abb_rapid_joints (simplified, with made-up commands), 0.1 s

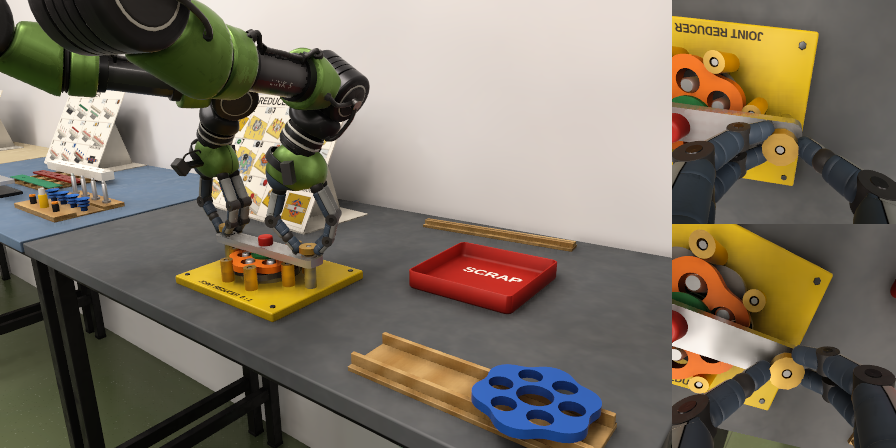R joints -8 25 55 33 -92 67, 578 -101 933, 5 -7 -100, 48 -87 9, 18, tips 0 -18 144, 12 15 145, -12 20 146. L joints -20 25 54 -33 -92 -66, 575 94 931, 1 -9 -100, -2 100 -9, 18, tips 0 17 144, 12 -17 146, -12 -19 146. Torso joints 843. Base. Camera 16 -675 1202, 71 65 -29, 66 -75 -4
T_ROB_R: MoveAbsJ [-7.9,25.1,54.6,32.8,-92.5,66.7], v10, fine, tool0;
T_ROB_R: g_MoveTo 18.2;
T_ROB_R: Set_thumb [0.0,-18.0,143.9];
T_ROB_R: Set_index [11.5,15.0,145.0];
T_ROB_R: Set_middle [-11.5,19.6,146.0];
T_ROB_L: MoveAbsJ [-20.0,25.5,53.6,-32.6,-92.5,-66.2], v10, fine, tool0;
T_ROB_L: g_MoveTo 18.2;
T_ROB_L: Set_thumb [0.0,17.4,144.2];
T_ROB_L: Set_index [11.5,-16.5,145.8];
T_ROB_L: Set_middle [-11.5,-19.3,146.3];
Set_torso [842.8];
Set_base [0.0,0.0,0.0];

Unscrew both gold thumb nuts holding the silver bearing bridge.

T_ROB_R: MoveAbsJ [-10.0,32.9,41.6,18.2,-105.5,30.8], v600, fine, tool0;
T_ROB_R: g_MoveTo 3.2;
T_ROB_R: Set_thumb [0.0,13.0,126.2];
T_ROB_R: Set_index [11.5,-5.5,135.7];
T_ROB_R: Set_middle [-11.5,-5.4,135.6];
T_ROB_L: MoveAbsJ [-17.6,33.5,40.4,-18.0,-104.9,-30.2], v600, fine, tool0;
T_ROB_L: g_MoveTo 3.4;
T_ROB_L: Set_thumb [0.0,-14.7,126.0];
T_ROB_L: Set_index [11.5,8.2,134.6];
T_ROB_L: Set_middle [-11.5,8.6,133.8];
